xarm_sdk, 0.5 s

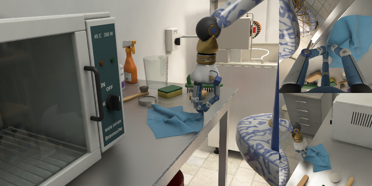R 81 340 48, 3 6 -100, 55 83 7, 4, tips 0 -8 146, 10 6 147, -9 6 147. Camera -704 714 374, 93 -20 -30, -23 -97 -7
arm.set_servo_cartesian([81.3, 339.9, 48.1, 176.2, -0.2, 146.4])
arm.set_gripper_position(26)
arm.move_thumb(0.0, -7.7, 146.1)
arm.move_index(9.8, 6.1, 147.2)
arm.move_middle(-9.5, 5.9, 147.3)

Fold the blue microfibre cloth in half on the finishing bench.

arm.set_servo_cartesian([77.2, 368.4, 71.2, 179.8, -0.3, 163.7])
arm.set_gripper_position(9)
arm.move_thumb(0.0, -5.8, 145.2)
arm.move_index(8.7, 4.7, 146.6)
arm.move_middle(-8.7, 5.2, 146.9)
